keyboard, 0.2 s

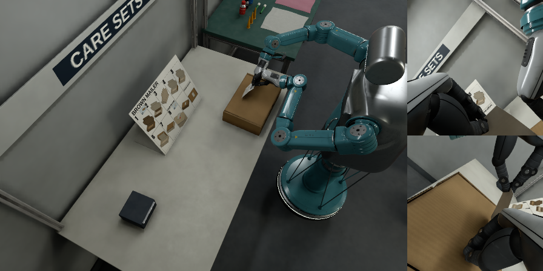R 304 1134 1045, -4 100 -6, -57 -7 -82, 0, tips 15 45 123, 21 50 125, 6 48 124. L 261 1031 953, -62 76 18, 70 64 -30, 0, tips 16 -34 123, 21 -43 123, 4 -44 124. Base. Camera 1228, 0 85 52, 100 0 0

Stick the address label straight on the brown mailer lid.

R> a3 r17 w7
